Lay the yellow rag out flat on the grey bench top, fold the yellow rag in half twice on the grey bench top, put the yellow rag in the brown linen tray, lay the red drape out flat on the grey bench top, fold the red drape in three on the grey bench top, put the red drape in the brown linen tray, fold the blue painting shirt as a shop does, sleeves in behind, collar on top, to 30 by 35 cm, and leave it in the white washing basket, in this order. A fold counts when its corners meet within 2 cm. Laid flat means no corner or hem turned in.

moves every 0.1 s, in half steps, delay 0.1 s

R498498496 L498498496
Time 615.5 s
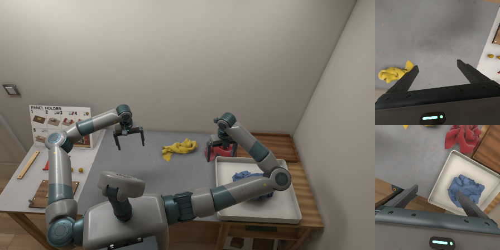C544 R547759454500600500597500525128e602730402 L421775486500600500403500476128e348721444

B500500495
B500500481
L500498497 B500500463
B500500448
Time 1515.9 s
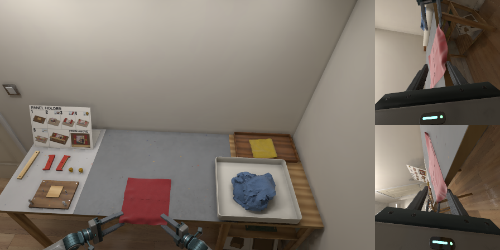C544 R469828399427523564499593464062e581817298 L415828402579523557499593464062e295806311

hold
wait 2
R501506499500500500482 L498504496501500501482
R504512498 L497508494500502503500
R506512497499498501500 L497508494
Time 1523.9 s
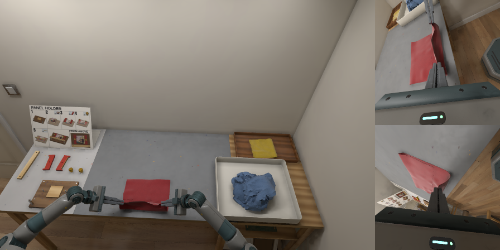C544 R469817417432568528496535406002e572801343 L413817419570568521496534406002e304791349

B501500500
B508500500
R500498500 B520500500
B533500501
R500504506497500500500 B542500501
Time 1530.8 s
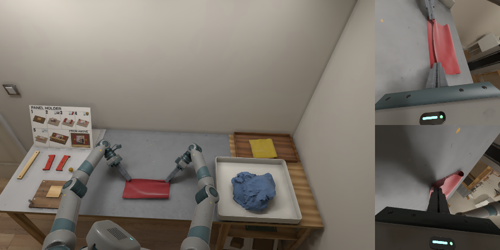C544 R470829461434559453497436423002e529783408 L413830464562558448496436423002e357780415

R501488487 L498486485
R501490487
hold
hold
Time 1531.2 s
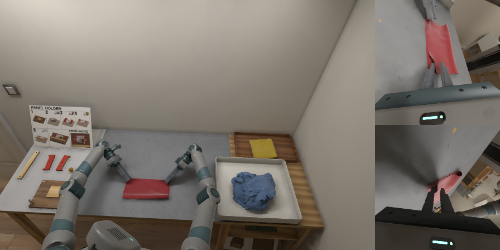C544 R471828460433558453498435424018e531784408 L413828463562559448496436423018e354781414

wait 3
L500498494
L498496493
hold
L500496494
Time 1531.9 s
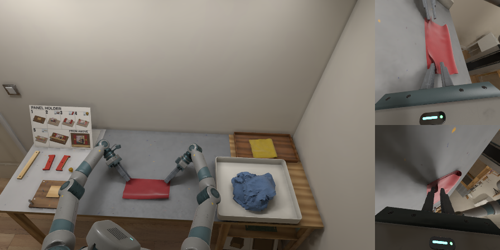C544 R471828460433558453498435424018e531784407 L413828463562558448496436423018e353781414

hold
hold
R504498501 L499498501
R507496507 L493496507
R515496513 L487496518
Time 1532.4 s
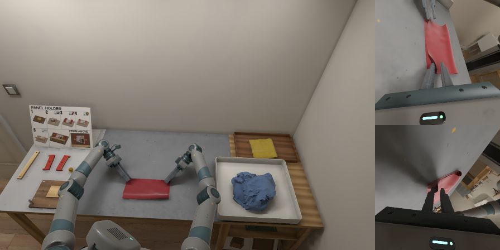C544 R471828460433558453498435424018e531784408 L413828462562558448496436423018e353781414

R522494520501500499500 L481494524
R528492523503500497500 L479492527503500500500
R529488524506500497500 L474488525506500503500
R528486523513498495500 L471484523511500502500
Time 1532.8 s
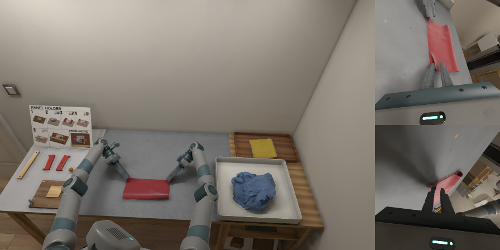C544 R474827464434558453497436423018e526778411 L410828467563558448496436423018e360776418

R531482520517498494500 L468480520517502505500
R529476513522496490500 L471478511523504507500
R527470503526496489500 L476474505526504510500
R522468496529494489500 L480470498529504510500
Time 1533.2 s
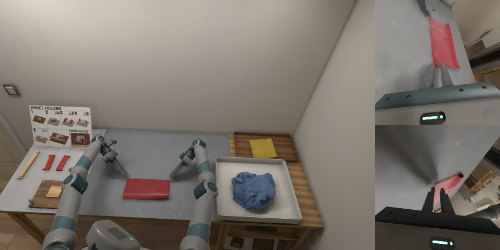C544 R479825468437565458496443418018e532776410 L405825471560565453496444418018e354773417

R519466491531494487500 L484468497529504510500
R514466491529494486500 L487466496530506511500
R510466492529494486500 L488468495529506513500
R508468494526494486500 L493468493529506513500
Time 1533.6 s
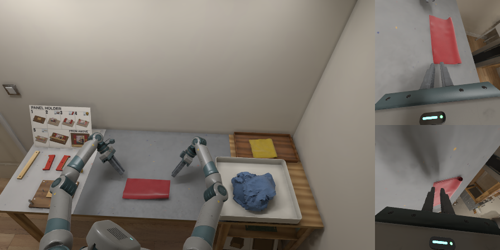C544 R482820467444576468495458409018e543776406 L402820471554576463497458409018e342773413

R505468494526494486500 L494468492527506511500
R504472496521494489500 L495472493523506510500
R503480494515496492500 L497478494517504508500
R501488496
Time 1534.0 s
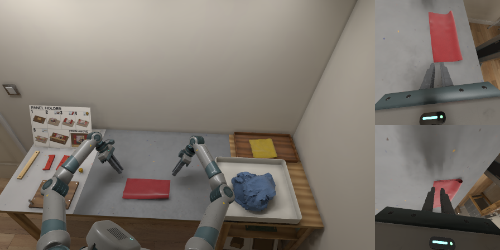C544 R483815467451584477495472404018e548774404 L401816470548584473497472404018e335771410

hold
R500496497501500499500 L500496497
hold
hold
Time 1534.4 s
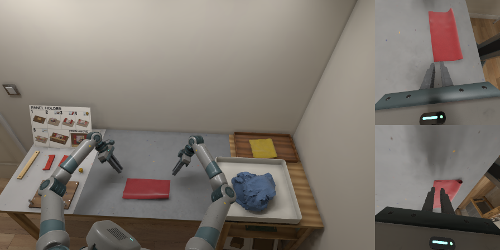C544 R483814467452585479496474404018e549774404 L401815470547585476496474403018e334770410

hold
hold
hold
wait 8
B496500500
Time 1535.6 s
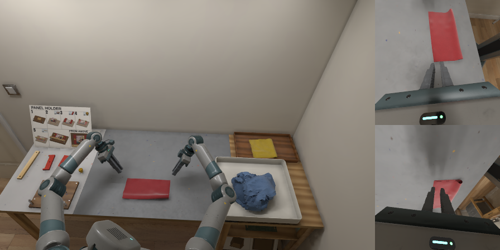C544 R483814467453586479496474404018e549774404 L401815470547585475496474403018e334770410

B484500500
B468500500
B456500500
B452500500
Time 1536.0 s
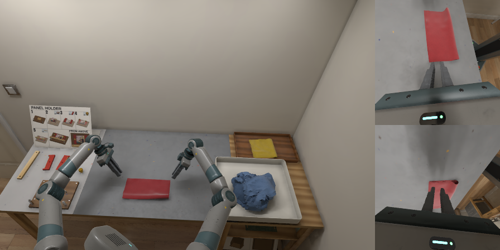C544 R482815458453585479496473404018e549774397 L401815462547585475496474404018e334770403

B458500500
B472500500
B489500500
hold
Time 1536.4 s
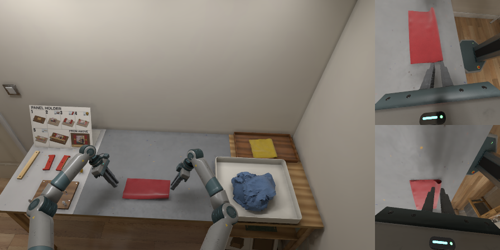C544 R482814441452586480496474403018e547774380 L400814445547585476496475403018e334770385

hold
hold
hold
hold
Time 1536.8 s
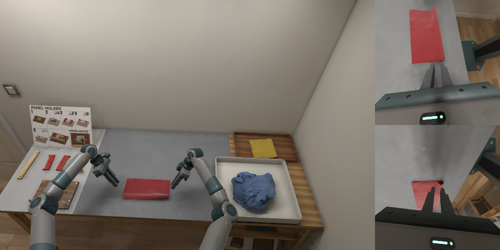C544 R482814443453586479496474404018e548774380 L400815446547585475496474403018e333770386

hold
hold
hold
hold
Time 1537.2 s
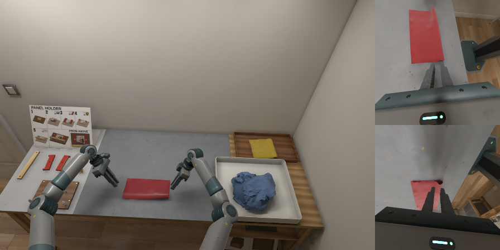C544 R482814443453585479496474404018e548774380 L400815446547585475496474403018e333770386

hold
R502498489507500501538 L507500498502500504540
R503500479513502504500 L514504499506500508540
R507502463523502507500 L526506504509502514540
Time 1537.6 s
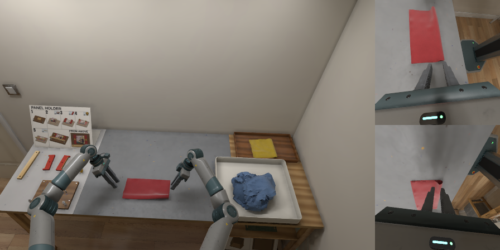C544 R482814442452586481496476403035e548774380 L400815446546586476497474403050e333770386

R508502450532502510500 L534508507512504519526
R507502442539500511500 L539510508514504523500
R507502439542500514500 L539512508514504523500
R507500439542498514500 L534510510514502523500
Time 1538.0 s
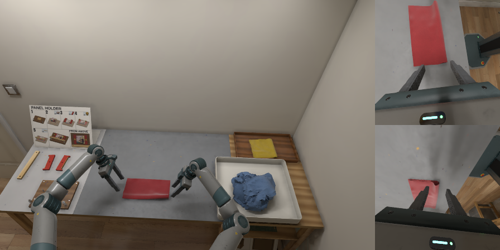C544 R483815435449586497495493400056e560780370 L405817447536591481497480402084e337769388

R508502437542498514500 L531512507514502523500
R504502436542498514500 L529512507512502522500
R501504436542496514500 L527512506512502519500
R498504436542496514500 L526512504511502518500
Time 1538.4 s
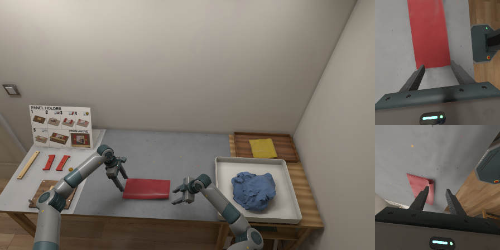C544 R484816424442579519496520402056e577788351 L411819449523597488498488401084e343767391

R498506436540494512500 L521512503511502518500
R497506438542494511500 L519512503509502517500
R497506441542494511500 L517512505508502515500
R494510441542494511500 L514514505508502512500
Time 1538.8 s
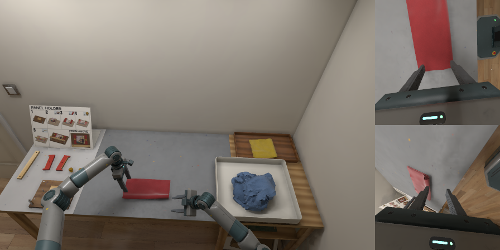C544 R484817415437571533496540408056e584791338 L414821450514599492498493400084e347766393

R496512442543494509500 L513516504506502511500
R494518441543494509500 L510516501506502511500
R494522444543492509500 L507514501506502511500
R495528446544492508500 L508516500506502508500
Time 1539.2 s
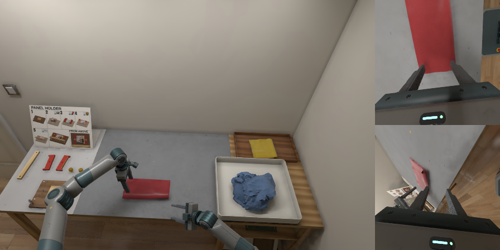C544 R483820405432556548497563422056e592795317 L417824451506600496497496400084e351766394

R493532448543492506500 L508518500506502508500
R492536449544492505500 L507520498505502507500
R492538449543492504500 L507520498505502507500
R489540452543494504500 L506518500503500506500
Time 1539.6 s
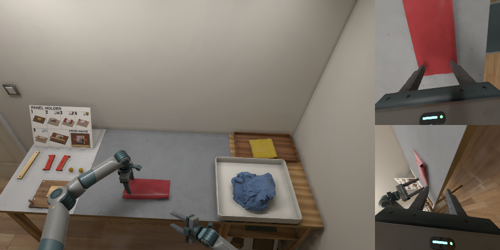C544 R483826397428541557498580440056e594798302 L418828451502600499496499400084e354767395

R489542455541494502500 L504516501
R490534461536494503500 L501512501503500503500
R492524471526496502500 L500510500
R495514482
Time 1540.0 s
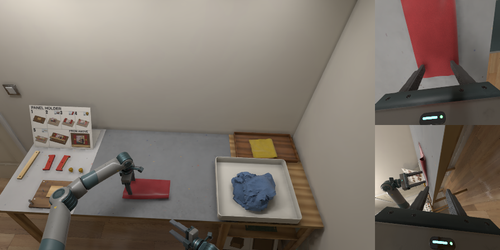C544 R481832391426529561498590456056e593802294 L419830451500600500496500400084e355768395

hold
R498500496503500500500
hold
hold
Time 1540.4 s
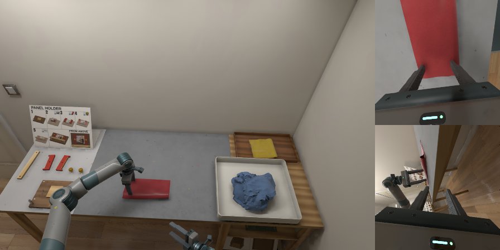C544 R481833390426526562498591460056e592803291 L419831451500600500496500400084e355768395

hold
hold
hold
R496498499 L496498499
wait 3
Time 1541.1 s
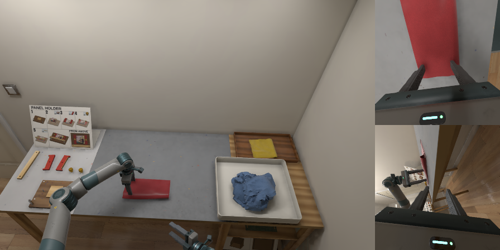C544 R481833390426526562498592460056e592804290 L419831451500600500496500400084e355768395

L499498499
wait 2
L499500499
L499502499
L499504499
L499506499
L499506499
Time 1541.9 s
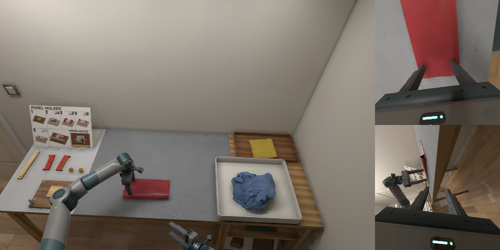C544 R481833390426526562498592460056e592804290 L419831452500600500496500400084e355768395

L499506499
hold
hold
hold
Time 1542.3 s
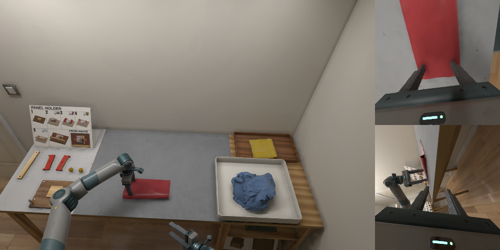C544 R481833390426526562498592460056e592804290 L419832452500600500496500400084e355769395

L499500499
L499502499
L497504497
L497506497
hold
L499506499500500500500
L499504499
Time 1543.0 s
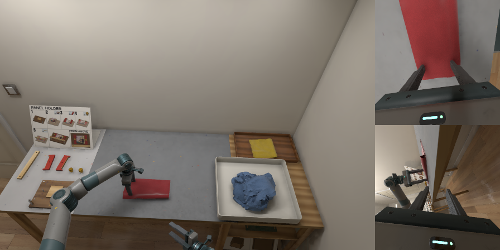C544 R481833390426526562498592460056e592804290 L419833452500600500496500400084e355769394

hold
hold
hold
L499504499500500500500
hold
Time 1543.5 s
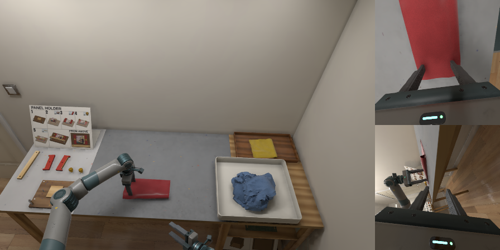C544 R481833390426526562498592460056e592804291 L419833452500600499496499400084e356769395

hold
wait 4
L497504494500498500500
L498504490500494500500
L498504482500488500500
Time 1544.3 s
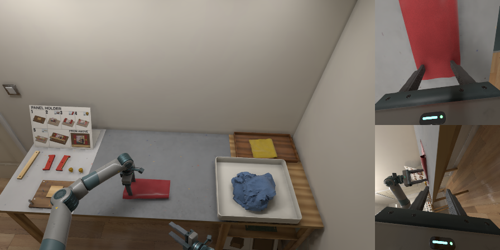C544 R481833390426526562498592460056e592804291 L419833451500600499496499400084e356769395

L499504472500482500500
L501504463501478499500
L501504460501474499500
L501504457500472500500
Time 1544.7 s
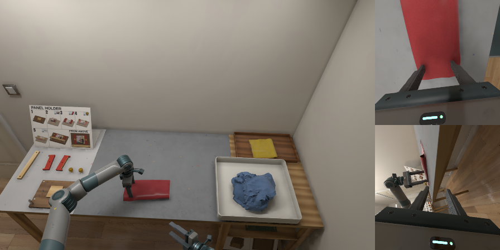C544 R481833390426526562498592460056e592804290 L419833447500600499508499400084e353771393

L502504459500472500500
L504504457500472500500
L506504457500472500500
L508504459500472500500
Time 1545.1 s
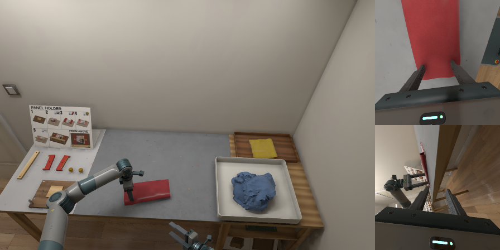C544 R481833390426526562498592460056e592804291 L420833440501600499523499403084e350772392

L509504460500472500500
L511504461500472500500
L514504461500472500500
L513504465500476500500
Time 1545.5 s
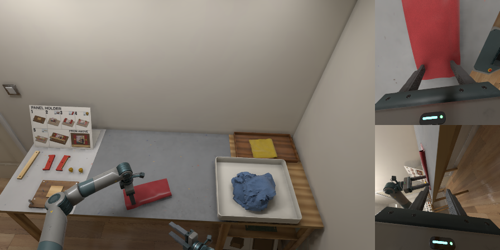C544 R481833390426526562498592460056e592804291 L421833435501600499536499407084e349774391

L510504471500480500500
hold
L502504489
hold
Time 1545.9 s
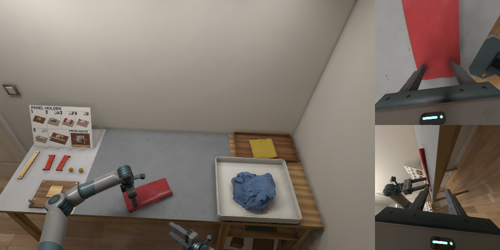C544 R481833390426526562498592460056e592804291 L423833432501600499546499411084e349775391

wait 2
L501504493500498500500
L504504487499494501500
L508504480499486501500
L514504472499480501500
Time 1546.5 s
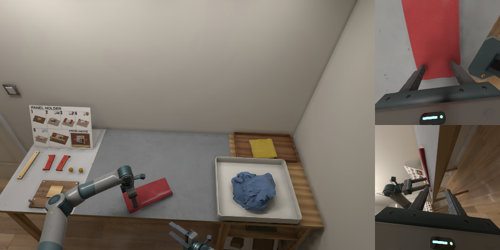C544 R481833390426526562498592460056e592804291 L424833431501600499548499412084e349776391

L517502467500474500500
L522504464500472500500
L524504462499470501500
L525504463499470501500
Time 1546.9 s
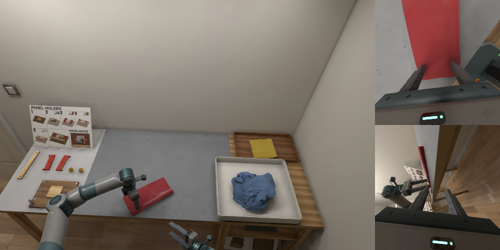C544 R481833390426526562498592460056e592804291 L427833426501600499559499419084e350777391

L528504466499470501500
L530502467500470500500
L531502469500470500500
L530504470500470500500
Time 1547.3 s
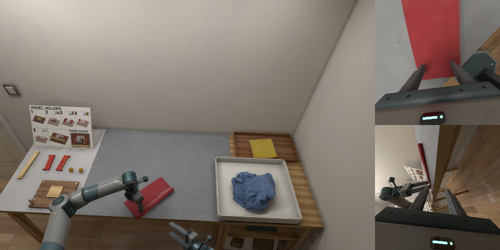C544 R481833390426526562498592460056e592804291 L431833422501600499570499429084e353779391

L533504473500470500500
L534502474500470500500
L537504474500470500500
L536504476500470500500
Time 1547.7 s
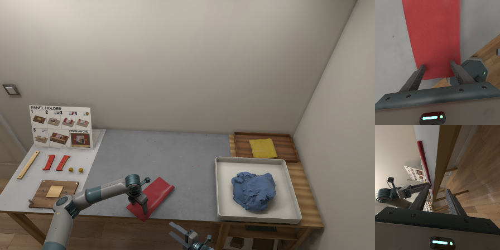C544 R481833390426526562498592460056e592804291 L437833417501600499582499443084e357781391

L537504477500470500500
L536502478500470500500
L537502480500470500500
L539504481500470500500
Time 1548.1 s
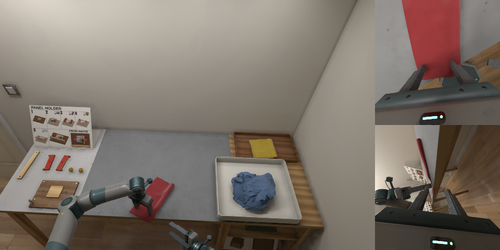C544 R481833390426526562498592460056e592804291 L442833414501600499590499456084e361783392

L537504483500470500500
L537502483500470500500
L537502483500472500500
L539504484500472500500
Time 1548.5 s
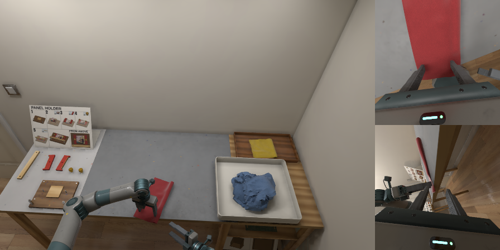C544 R481833390426526562498592460056e592804291 L448833412501600500596499471084e367785392

L539504484500472500500
L539502484500470500500
L536502484500474500500
L528502487500480500500
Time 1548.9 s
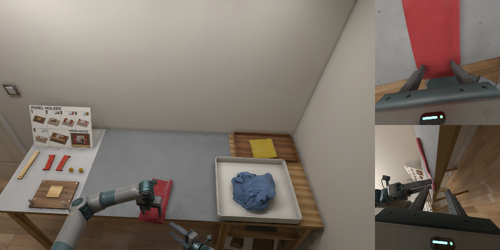C544 R481833390426526562498592460056e592804291 L455833409501600500599499489084e375786392

L518502492500488500500
hold
hold
hold
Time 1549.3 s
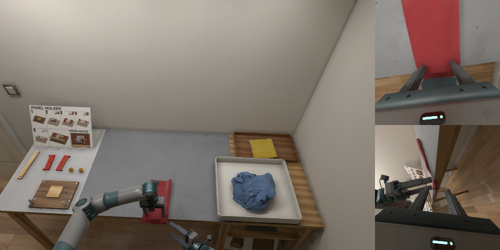C544 R481833390426526562498592460056e592804291 L458833408501600500600499496084e377787392

hold
R491500498500500500492
R483502498
R468504503
R456506506
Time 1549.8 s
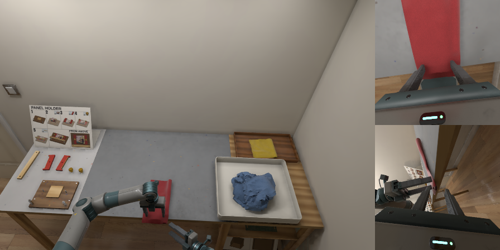C544 R480833390426526562498592460048e591805291 L458833408501600500600499496084e377787392

R451506509499500499500e452562511
R450506511
R450504511
R448504512
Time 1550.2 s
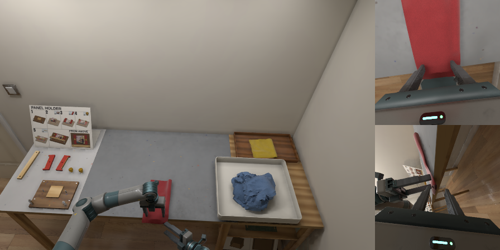C544 R472834392426526562498591459048e583816292 L458833408501600500600499496084e377787392

R451500515
R451498518
R454498521
R454500523
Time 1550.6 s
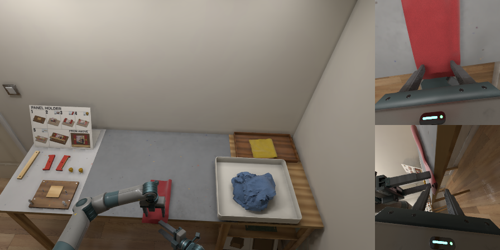C544 R465835394426526562498591459048e577822295 L458833408501600500600499496084e377787392

R456500528
R456496530
R460490529
R466484523
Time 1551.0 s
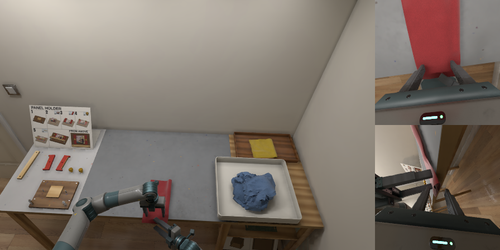C544 R457835399426526562498591459048e568829301 L458833408501600500600499496084e377787392

R477480514
R486480506
R494486503
hold
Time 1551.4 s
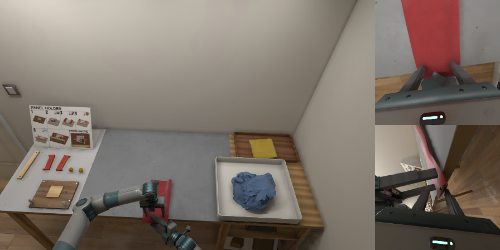C544 R454832402426526562498591459048e565831304 L458833408501600500600499496084e377787392

hold
hold
hold
R500494500500500500488
R501492501
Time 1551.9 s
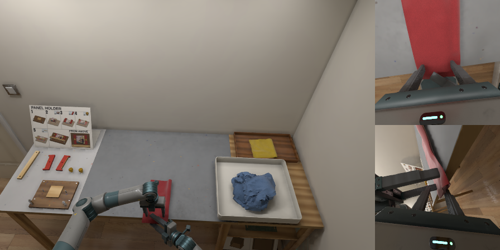C544 R453832402426526562498591459047e565831304 L458833408501600500600499496084e377787392

R501492501
hold
hold
hold
R497500497501500499486
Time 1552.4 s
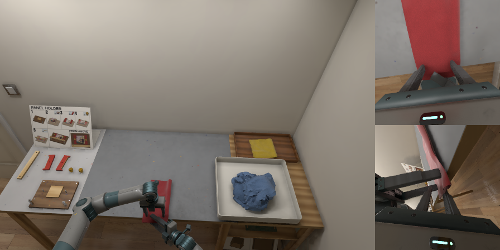C544 R454831402426526562498591459036e565831305 L458833408501600500600499496084e377787392

R497504497
hold
R497502497
hold
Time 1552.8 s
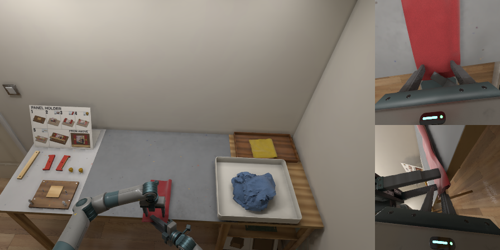C544 R454831402426526562499591460022e565831304 L458833408501600500600499496084e377787392

hold
R498502493501500501488
R497504489
hold
R497502494
